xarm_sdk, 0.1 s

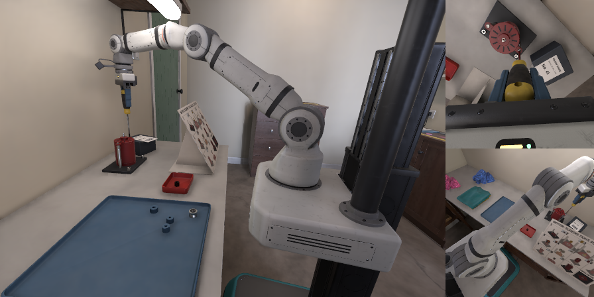R 749 -175 1047, 0 -1 -100, 81 -59 1, 31. Base. Camera 156 613 1164, 19 -93 -31, -97 -22 6
arm.set_servo_cartesian([749.4, -174.9, 1046.9, 179.7, 0.3, 53.9])
arm.set_gripper_position(243)
base.move(0.0, 0.0, 0.0)

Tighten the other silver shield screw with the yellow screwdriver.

arm.set_servo_cartesian([749.8, -174.9, 1042.6, 179.8, 0.5, 53.9])
arm.set_gripper_position(169)
base.move(0.0, 0.1, 0.0)
